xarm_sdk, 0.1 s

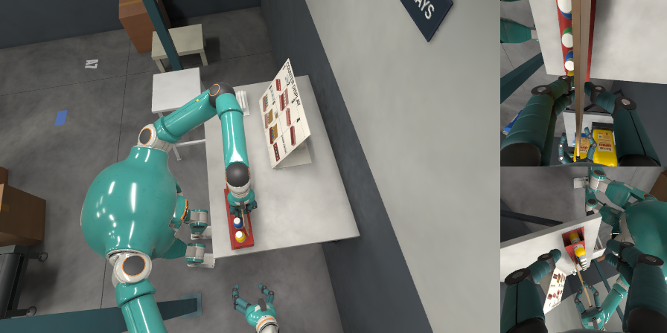R 438 -283 992, -38 58 -72, -92 -17 34, 67, tips 0 -43 145, 12 41 147, -12 41 147. L 416 -27 1028, -2 -18 -98, 99 15 -5, 0, tips 0 7 144, 12 -7 145, -12 -7 146. Base. Camera 516 -282 1928, -8 43 -90, 100 1 -8
right.set_servo_cartesian([438.2, -283.2, 992.1, 154.7, 37.0, -95.3])
right.set_gripper_position(452)
right.move_thumb(0.0, -42.9, 145.4)
right.move_index(11.5, 41.3, 146.8)
right.move_middle(-11.5, 41.3, 146.7)
left.set_servo_cartesian([416.1, -27.5, 1027.7, -176.9, 10.3, 99.5])
left.set_gripper_position(0)
left.move_thumb(0.0, 6.8, 143.9)
left.move_index(11.5, -6.9, 145.3)
left.move_middle(-11.5, -6.6, 145.7)
base.move(0.0, 0.0, 0.0)

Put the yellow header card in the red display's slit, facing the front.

right.set_servo_cartesian([438.3, -283.5, 992.0, 154.7, 37.0, -95.3])
right.set_gripper_position(457)
right.move_thumb(0.0, -43.7, 145.2)
right.move_index(11.5, 41.5, 146.8)
right.move_middle(-11.5, 41.4, 146.7)
left.set_servo_cartesian([413.7, -32.0, 1019.6, -177.8, 9.0, 99.3])
left.move_thumb(0.0, -18.3, 127.9)
left.move_index(11.5, 16.0, 132.4)
left.move_middle(-11.5, 15.7, 133.4)
